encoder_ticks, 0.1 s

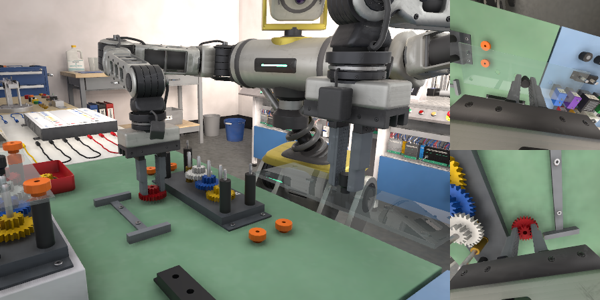R joints 95 26 -100 100 -87 81 -5, 424 -66 26, 0 0 -100, 98 -19 0, 26. L joints 123 67 -114 106 104 -93 26, 408 331 136, 0 0 -100, 19 98 0, 17. Torso joints 305. Base. Camera 817 516 285, -70 -67 -26, -69 72 0
3127,2342,906,3191,1057,2969,1989,26,3451,2810,748,3257,3231,992,2347,17,305,0,0,2048

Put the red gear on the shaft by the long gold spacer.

3176,2344,918,3195,1105,2994,1991,0,3451,2810,749,3257,3232,991,2347,0,305,0,0,2048
